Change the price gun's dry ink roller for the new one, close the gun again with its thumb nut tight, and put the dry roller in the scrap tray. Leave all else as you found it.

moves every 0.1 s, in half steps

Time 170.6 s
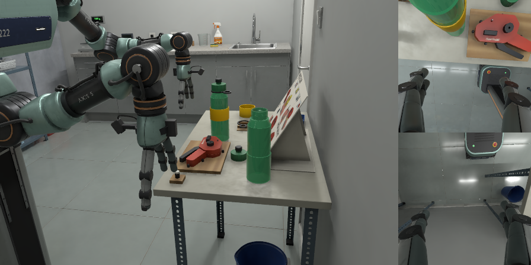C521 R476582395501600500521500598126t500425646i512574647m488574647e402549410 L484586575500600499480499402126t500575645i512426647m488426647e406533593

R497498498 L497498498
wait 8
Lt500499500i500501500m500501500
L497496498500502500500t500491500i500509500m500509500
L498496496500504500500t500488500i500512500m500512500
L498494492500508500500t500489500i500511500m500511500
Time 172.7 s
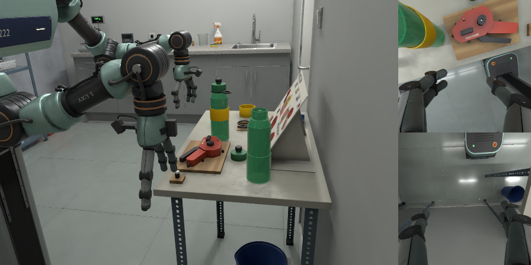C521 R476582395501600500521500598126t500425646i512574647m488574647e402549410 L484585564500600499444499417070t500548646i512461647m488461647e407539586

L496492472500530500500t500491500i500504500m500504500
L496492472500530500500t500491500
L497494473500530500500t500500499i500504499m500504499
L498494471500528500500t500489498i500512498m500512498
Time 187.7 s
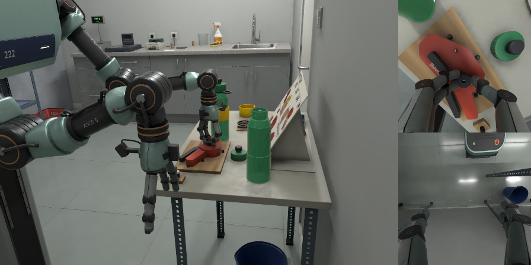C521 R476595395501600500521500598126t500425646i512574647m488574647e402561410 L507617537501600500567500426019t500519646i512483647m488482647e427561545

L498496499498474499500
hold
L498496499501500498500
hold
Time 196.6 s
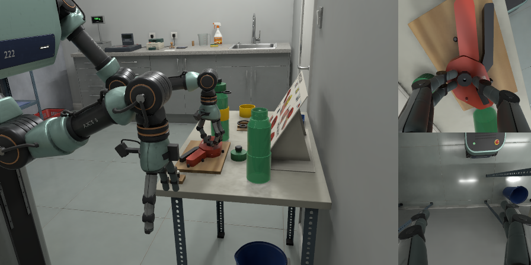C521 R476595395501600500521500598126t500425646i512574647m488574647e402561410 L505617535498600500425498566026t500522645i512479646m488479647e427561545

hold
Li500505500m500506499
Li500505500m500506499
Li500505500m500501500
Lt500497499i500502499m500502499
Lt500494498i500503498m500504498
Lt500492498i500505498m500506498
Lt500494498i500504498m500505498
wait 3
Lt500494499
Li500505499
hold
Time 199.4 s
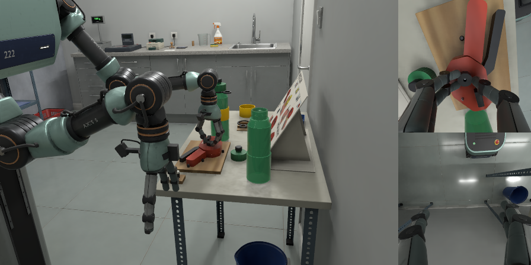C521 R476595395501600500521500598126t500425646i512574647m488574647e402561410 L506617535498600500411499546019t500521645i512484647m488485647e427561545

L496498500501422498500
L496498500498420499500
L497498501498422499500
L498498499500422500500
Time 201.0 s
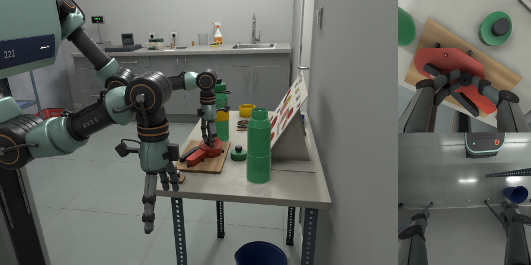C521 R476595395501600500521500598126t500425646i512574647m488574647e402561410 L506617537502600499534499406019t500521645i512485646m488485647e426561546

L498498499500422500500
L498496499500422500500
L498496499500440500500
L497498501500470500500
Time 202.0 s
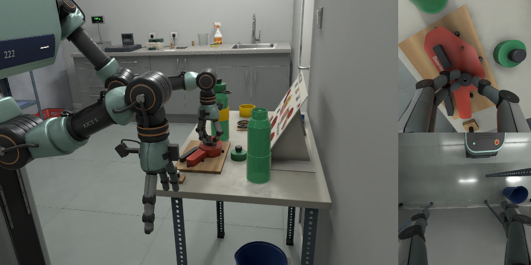C521 R476595395501600500521500598126t500425646i512574647m488574647e402561410 L506617537501600500575499434019t500522645i512485646m488485647e426561546

L498494499
hold
hold
L498494499
L498498499
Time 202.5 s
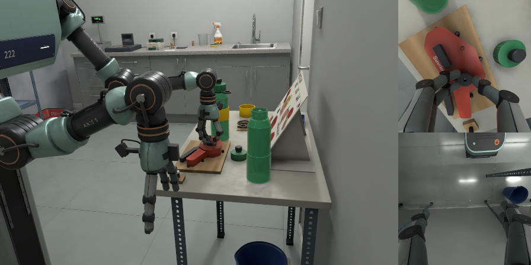C521 R476595395501600500521500598126t500425646i512574647m488574647e402561410 L506616537501600500575499434019t500522645i512485646m488485647e426561546

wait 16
Lt500496499i500503499m500503499
Lt500499500i500501500m500501500
Lt500502500i500498500m500498500
Lt500503500i500497500m500497500
hold
hold
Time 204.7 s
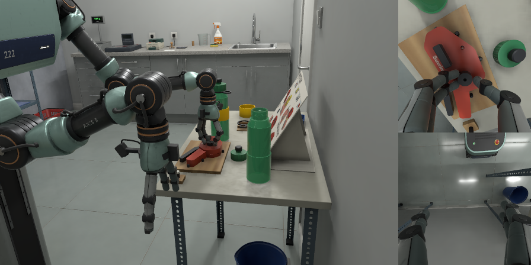C521 R476595395501600500521500598126t500425646i512574647m488574647e402561410 L506617537501600500575499434026t500525646i512481647m488482647e426561545

Lt500498500i500497500m500496500
hold
hold
hold
Lt500499500
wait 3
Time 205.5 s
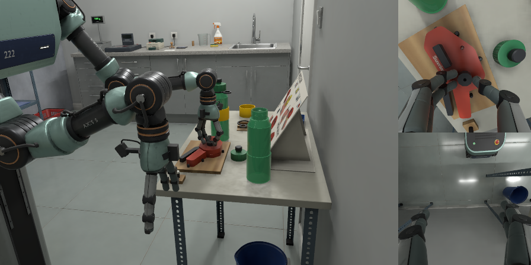C521 R476595395501600500521500598126t500425646i512574647m488574647e402561410 L506617537502600500575499434027t500523646i512479647m488479647e426561545

L497498501500514500500t500499500
L497498501500538500500
L497498501500556500500
L497498501500560500500
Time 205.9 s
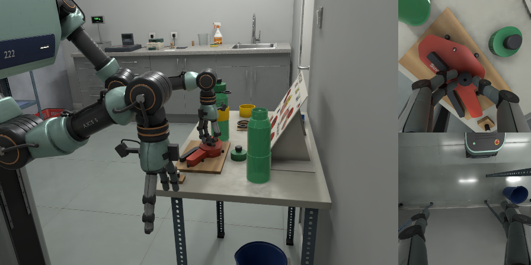C521 R476595395501600500521500598126t500425646i512574647m488574647e402561410 L506617537501600499551499414026t500522646i512479647m488479647e426561546

L500498500500560500500
L500498500500562500500
L498498499500560500500
L497498501500560500500
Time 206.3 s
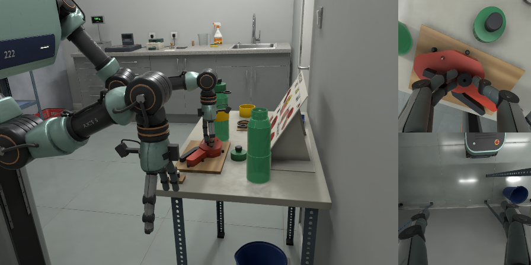C521 R476595395501600500521500598126t500425646i512574647m488574647e402561410 L507617537501600499508499400026t500522646i512479647m488479647e426561545

L497496501500560500500
L497496501500562500500
L498498499500562500500
L498498499500560500500
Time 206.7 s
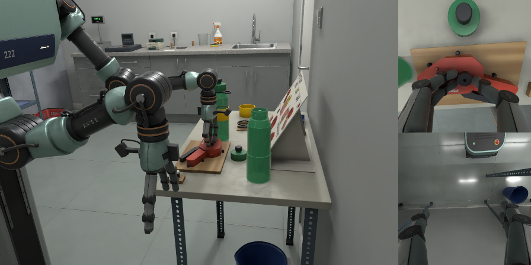C521 R476595395501600500521500598126t500425646i512574647m488574647e402561410 L507617536500600499462499408026t500522646i512479647m488479647e427561545

L497498501500560500500
L497498501501562498500
L497498501500560500500
L497498501500560500500
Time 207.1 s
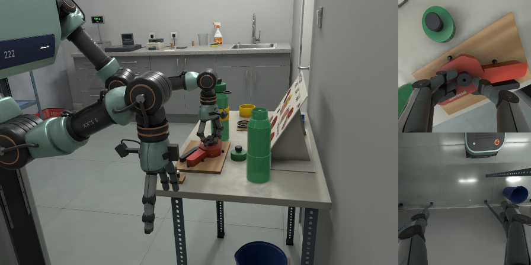C521 R476595395501600500521500598126t500425646i512574647m488574647e402561410 L507617536499600499424499435026t500522646i512479647m488479647e426561545

L498496499500560500500
L498498499500560500500
L498498499500562500500
L497498501500560500500
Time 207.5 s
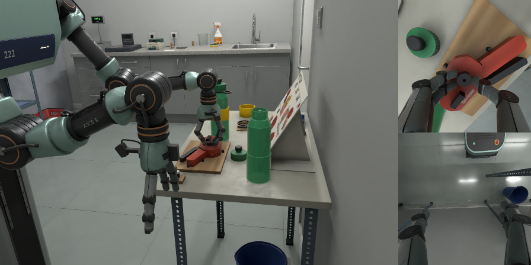C521 R476595395501600500521500598126t500425646i512574647m488574647e402561410 L506617535499600499403499476026t500522646i512479647m488479647e426561545

L497496501500560500500
L497498501500560500500
L498498499500560500500
L498498499500560500500
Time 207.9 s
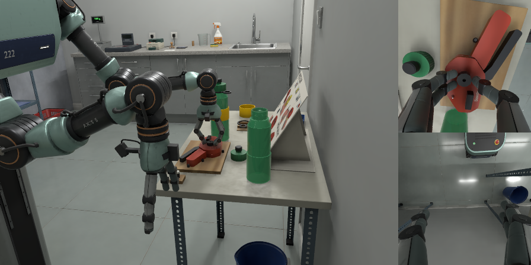C521 R476595395501600500521500598126t500425646i512574647m488574647e402561410 L506617535499600500402499521026t500522646i512479647m488479647e426561545

L498498499500560500500
L497498498500562500500
L497496498500562500500
L497496501500548500500
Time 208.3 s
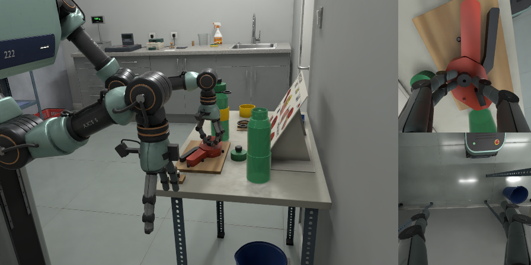C521 R476595395501600500521500598126t500425646i512574647m488574647e402561410 L505617535499600500422499562026t500522646i512479647m488479647e426561545

L497498501500522500500
hold
hold
L500498500
hold
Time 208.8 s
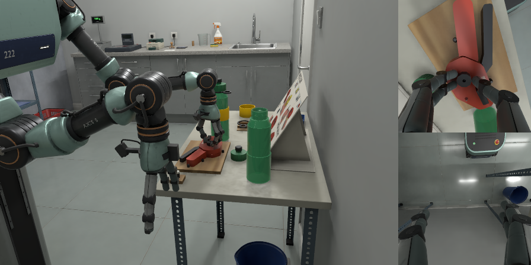C521 R476595395501600500521500598126t500425646i512574647m488574647e402561410 L505617535499600500425499566026t500522646i512479647m488479647e426561545

hold
hold
Li500505500m500506500
hold
Li500505500m500506500
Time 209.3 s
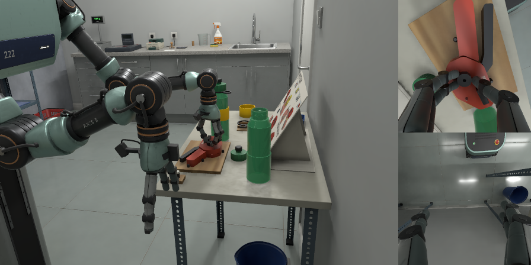C521 R476595395501600500521500598126t500425646i512574647m488574647e402561410 L505617535499600500425499566022t500522646i512483647m488483647e427561545

Li500505500m500506500
Lt500498499i500501499m500502499
Lt500495498i500503498m500504498
Lt500491497i500505498m500506497
Lt500490497i500506498m500507497
Li500506498
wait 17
L497496501500490500500
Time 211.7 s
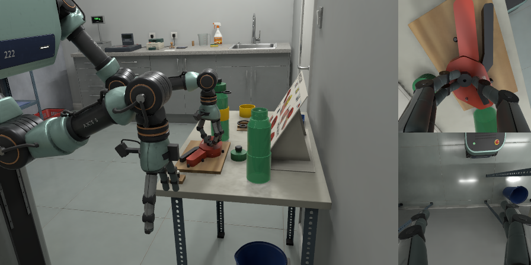C521 R476595395501600500521500598126t500425646i512574647m488574647e402561410 L505617535499600500424499566019t500521645i512484646m488484647e427561545

L497496501500472500500
L497496501500458500500
L498496499500454500500
L498496499501454498500
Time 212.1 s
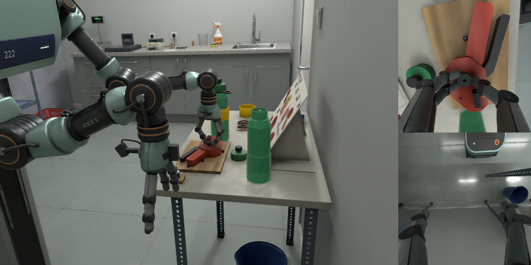C521 R476595395501600500521500598126t500425646i512574647m488574647e402561410 L506617535498600500408498540019t500521645i512484646m488484647e427561545

L498496499501456498500
L497496501500464500500
hold
hold
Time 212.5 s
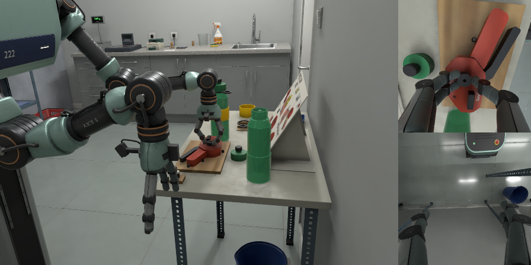C521 R476595395501600500521500598126t500425646i512574647m488574647e402561410 L506617535499600500402499521019t500521645i512484646m488484647e427561545

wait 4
L498494499
hold
L498494499
L497494501
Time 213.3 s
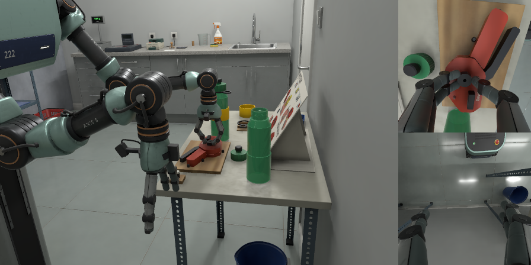C521 R476595395501600500521500598126t500425646i512574647m488574647e402561410 L506617535499600500402499521019t500521645i512484646m488484647e427561545

L497492501
hold
hold
L498494499
hold
L498494499
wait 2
L498494499
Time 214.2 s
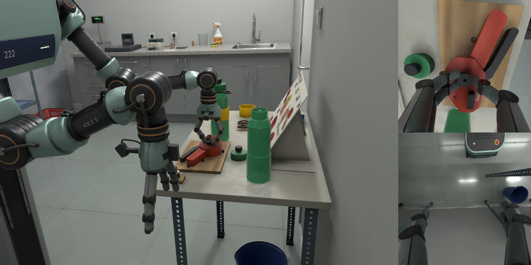C521 R476595395501600500521500598126t500425646i512574647m488574647e402561410 L506616535499600500402499521020t500521645i512484646m488484646e427561545

hold
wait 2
L498496499
L498498499
hold
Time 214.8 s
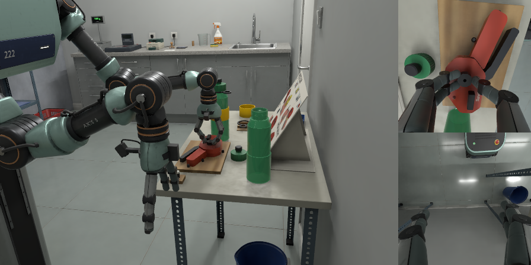C521 R476595395501600500521500598126t500425646i512574647m488574647e402561410 L506616535499600500402499521020t500521645i512484646m488484646e427561545

L497498501
L497500501
hold
hold
hold
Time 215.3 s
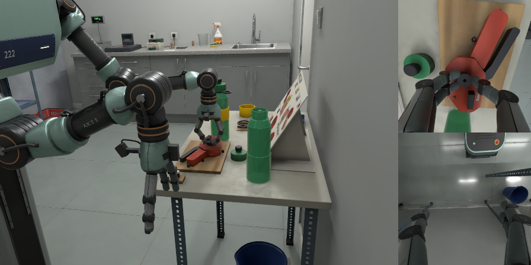C521 R476595395501600500521500598126t500425646i512574647m488574647e402561410 L506617535499600500402499521020t500521645i512484646m488484647e427561545

Lt500496499i500503499m500504499
Lt500501500i500501500m500501500
Lt500502500i500498500m500498500
Lt500502500i500497500m500497500
hold
Li500499500m500499500
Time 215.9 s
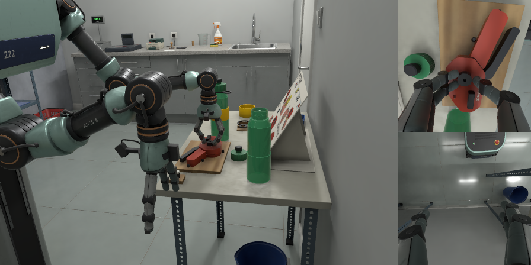C521 R476595395501600500521500598126t500425646i512574647m488574647e402561410 L506616535499600500402499521025t500524646i512482646m488481647e427561545

Lt500499500i500498500m500497500
Li500498500
Li500498500
hold
Li500499500
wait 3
L498500499t500495500i500505500m500506500
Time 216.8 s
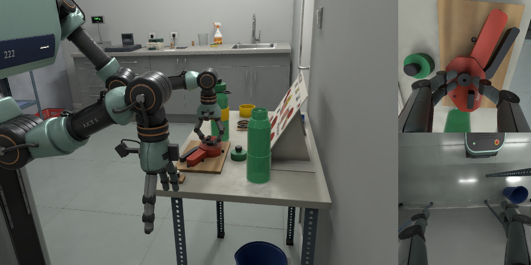C521 R476595395501600500521500598126t500425646i512574647m488574647e402561410 L506616535499600500402499521027t500523646i512479646m488479647e427561545

L497500498
Lt500499500m500506500
Li500502500m500501499
Lt500487495i500508497m500510496
Lt500475489i500516493m500518492
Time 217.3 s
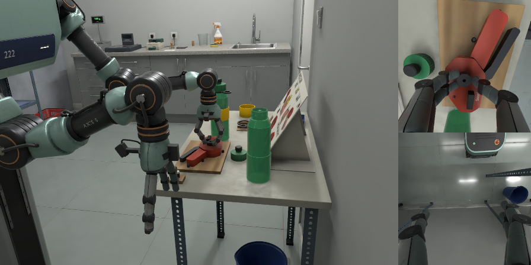C521 R476595395501600500521500598126t500425646i512574647m488574647e402561410 L506617535499600500402499521020t500520646i512483647m488483647e427561545

Lt500468483i500523489m500525489
hold
hold
Lt500473486i500520491m500523490
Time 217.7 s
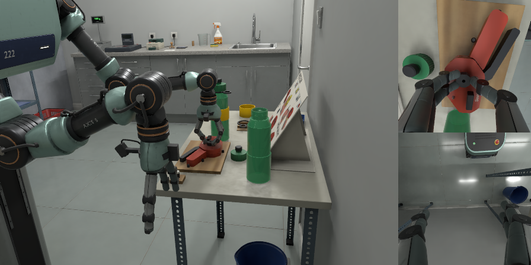C521 R476595395501600500521500598126t500425646i512574647m488574647e402561410 L506617535499600500402499521017t500518645i512484646m488483646e426561545

Lt500479491i500515494m500519493
Lm500518493
L499494502
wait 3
L500496500500494500500
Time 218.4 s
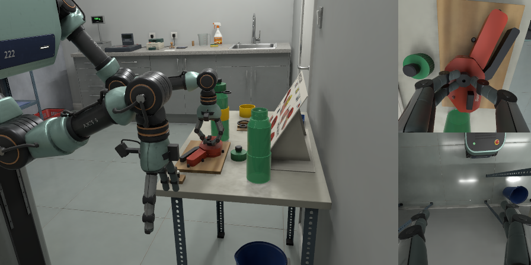C521 R476595395501600500521500598126t500425646i512574647m488574647e402561410 L506617535499600500402499521018t500518645i512484646m488483646e426561545

L500496500500490500500
L500496500500488500500t500477489i500516494m500519492
L500496500500486500500t500474488i500518493m500522491
L500496500501482498500t500471485i500520491m500524489
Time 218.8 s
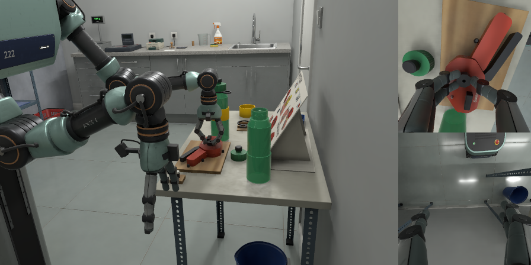C521 R476595395501600500521500598126t500425646i512574647m488574647e402561410 L506617535498600500401498512017t500518645i512485646m488483646e427561545

L499496502501480498500t500470484i500521491m500525489
L497496501500476500500
L499496502500474500500
L499496502500472500500
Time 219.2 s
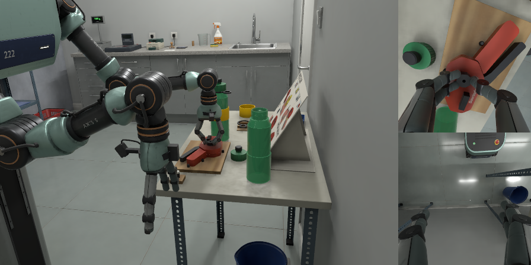C521 R476595395501600500521500598126t500425646i512574647m488574647e402561410 L506617535499600500400499494017t500518645i512485646m488483646e427561545

L497496501500470500500t500473486i500518492m500523490
L497496501500468500500t500470484i500520491m500525489
L497496501500470500500t500473486i500519492m500523490
L497496501500482500500t500478490i500514494m500519492
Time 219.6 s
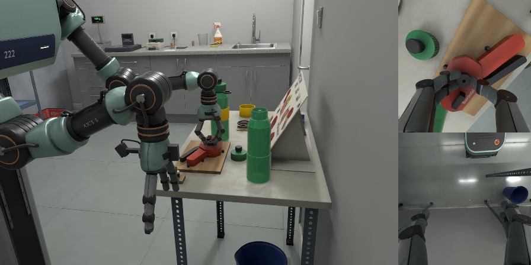C521 R476595395501600500521500598126t500425646i512574647m488574647e402561410 L507617535499600499404498472017t500518645i512485646m488483646e427561545

Lt500479491m500518493
hold
hold
L497496501501482498500
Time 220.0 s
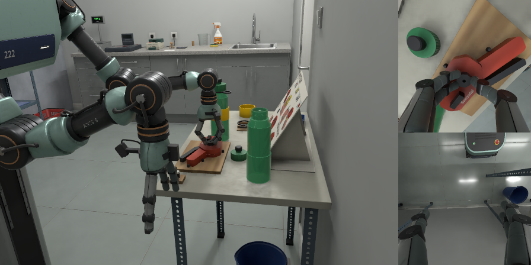C521 R476595395501600500521500598126t500425646i512574647m488574647e402561410 L507617535499600499405499468017t500519645i512485646m488483646e427561545

L497496501501460498500
L500496500500438500500t500477489i500515494m500519492
L500496500500422500500t500474487i500517493m500522491
L499498502500416500500t500478490i500513495m500518493
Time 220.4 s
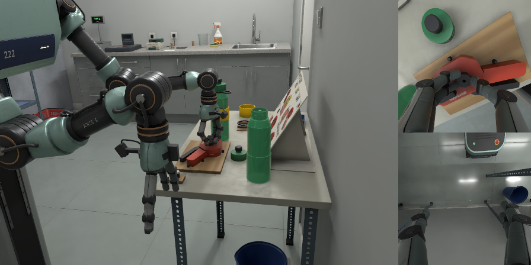C521 R476595395501600500521500598126t500425646i512574647m488574647e402561410 L507617536499600499432499426017t500518645i512485646m488483646e427561545

L497498501500412500500
L497496501500412500500
L497496501501414498500
L496498500501414498500
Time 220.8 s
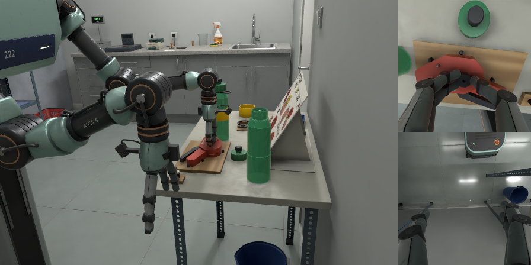C521 R476595395501600500521500598126t500425646i512574647m488574647e402561410 L507617536500600500491500400017t500518645i512485646m488483647e427561545

L496498500500412500500
L497496501500412500500i500514494
L497496501500414500500
L496498500500414500500
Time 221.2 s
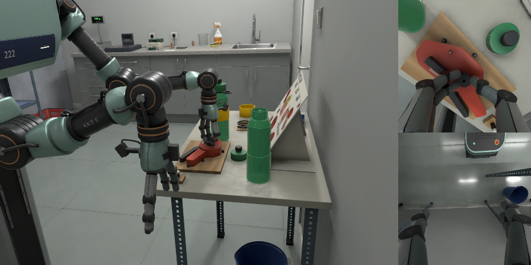C521 R476595395501600500521500598126t500425646i512574647m488574647e402561410 L507617537501600500554500416017t500518645i512485646m488483647e427561545

L497498498500416500500
L497498498500430500500
L498496499500452500500
L498496499500474500500
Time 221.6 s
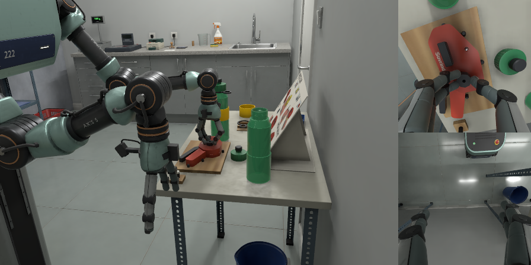C521 R476595395501600500521500598126t500425646i512574647m488574647e402561410 L506617537500600500586500449017t500518645i512485646m488483647e427561545

hold
hold
L498496499501500498500
hold
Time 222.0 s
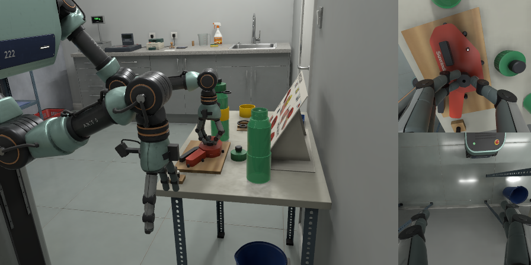C521 R476595395501600500521500598126t500425646i512574647m488574647e402561410 L506617537501600500586500450017t500518645i512485646m488483647e427561545

Lt500489496i500507498m500510497
Lt500500499i500501500m500501500
Lt500501500i500499500m500499500
Lt500502500i500497500m500497500
Lt500503500i500496500m500496500
Lt500503500i500496500
Li500496500m500497500
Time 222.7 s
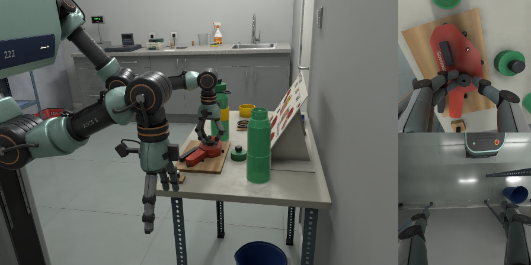C521 R476595395501600500521500598126t500425646i512574647m488574647e402561410 L506616537501600500586499450026t500523645i512481646m488479647e427561545

Li500497500
hold
Li500498500
L496498500500512500500
